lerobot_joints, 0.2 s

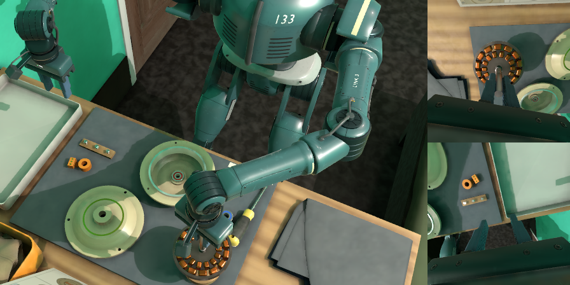R joints 90 78 -78 106 -86 101 -151, 402 -405 192, 0 1 -100, -1 -100 -1, 44. L joints 96 11 -95 54 -83 91 -152, 592 84 169, 0 0 -100, -25 -97 0, 14. Torso joints 332. Base. Camera 938 228 1104, -51 -20 -83, -42 91 4
{"right_j1.pos": 89.9, "right_j2.pos": 78.4, "right_j3.pos": -78.4, "right_j4.pos": 106.2, "right_j5.pos": -86.4, "right_j6.pos": 100.6, "right_j7.pos": -151.4, "right_grip.pos": 40, "left_j1.pos": 96.4, "left_j2.pos": 11.4, "left_j3.pos": -94.9, "left_j4.pos": 54.0, "left_j5.pos": -82.9, "left_j6.pos": 91.0, "left_j7.pos": -152.3, "left_grip.pos": 13, "t1.pos": 332.5, "forward.pos": 0.0, "left.pos": 0.0, "turn_left.pos": 0.0}

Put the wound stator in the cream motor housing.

{"right_j1.pos": 90.2, "right_j2.pos": 78.5, "right_j3.pos": -78.1, "right_j4.pos": 106.3, "right_j5.pos": -86.2, "right_j6.pos": 101.1, "right_j7.pos": -151.4, "right_grip.pos": 40, "left_j1.pos": 99.2, "left_j2.pos": 12.0, "left_j3.pos": -94.7, "left_j4.pos": 62.3, "left_j5.pos": -80.8, "left_j6.pos": 91.7, "left_j7.pos": -144.7, "left_grip.pos": 0, "t1.pos": 328.9, "forward.pos": 0.0, "left.pos": -0.1, "turn_left.pos": 0.0}
